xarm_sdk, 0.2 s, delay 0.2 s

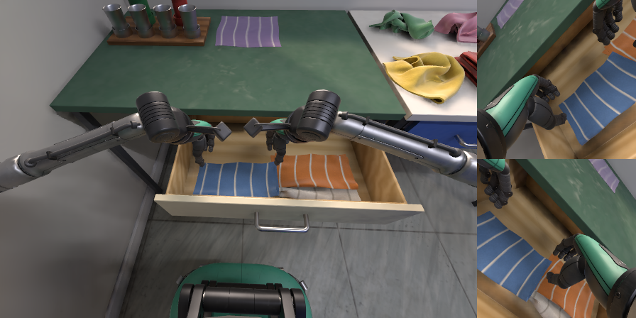R 480 -81 725, -17 0 -99, 97 18 -17, 40, tips 15 19 124, 21 75 126, 4 75 125, -12 75 122, -27 77 109. L 471 110 724, -17 0 -99, -97 18 17, 41, tips 15 -19 124, 21 -75 125, 4 -74 125, -13 -75 122, -28 -77 109. Base. Camera 198 3 1152, 52 3 -85, 4 -100 -1
right.set_servo_cartesian([480.3, -81.0, 724.8, -170.3, -1.5, 100.0])
right.set_gripper_position(356)
right.move_thumb(15.1, 19.5, 124.1)
right.move_index(20.9, 74.6, 125.5)
right.move_middle(4.0, 74.7, 125.1)
right.move_ring(-12.1, 75.2, 121.9)
right.move_little(-27.4, 77.0, 108.8)
left.set_servo_cartesian([470.6, 109.8, 724.1, 170.3, -1.6, -100.5])
left.set_gripper_position(360)
left.move_thumb(15.3, -19.0, 124.3)
left.move_index(20.9, -74.8, 125.3)
left.move_middle(4.2, -74.4, 125.1)
left.move_ring(-12.5, -74.9, 121.8)
left.move_little(-27.7, -76.5, 109.1)
base.move(0.0, 0.0, 0.0)

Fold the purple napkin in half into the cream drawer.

right.set_servo_cartesian([481.2, -83.7, 736.2, -171.7, -1.3, 99.6])
right.set_gripper_position(357)
right.move_thumb(15.0, 19.6, 124.1)
right.move_index(21.2, 74.3, 125.5)
right.move_middle(4.1, 74.7, 125.0)
right.move_ring(-12.1, 75.3, 121.8)
right.move_little(-27.3, 77.1, 108.8)
left.set_servo_cartesian([472.5, 107.8, 735.7, 172.1, -1.1, -100.1])
left.move_thumb(15.3, -19.1, 124.3)
left.move_index(21.4, -75.3, 125.3)
left.move_middle(4.3, -74.5, 125.0)
left.move_ring(-12.0, -74.7, 121.2)
left.move_little(-27.6, -76.6, 109.0)
base.move(0.0, 0.1, 0.0)
